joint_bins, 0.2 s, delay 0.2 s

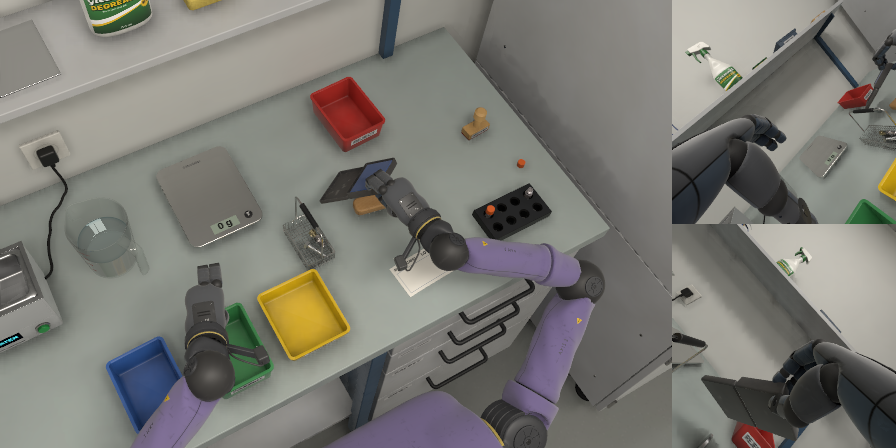R joints 152 55 -91 114 47 -61 59, 679 -233 177, 76 -2 -65, 64 18 75, 10, tips 17 28 105, 26 54 106, 7 54 106. L joints 170 41 -90 96 93 -74 46, 582 151 254, 43 -13 -89, -85 26 -45, 83, tips 16 11 104, 26 -92 107, 7 -92 107. Torso joints 54. Camera 78 245 1393, 41 -26 -87, -48 -87 4

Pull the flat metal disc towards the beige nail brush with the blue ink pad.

128 128 128 128 128 128 128 0 128 128 128 128 128 128 128 128 128 128 128 128 128 128 128 128 255 128 128 128 128 128 128 128 128 128 128
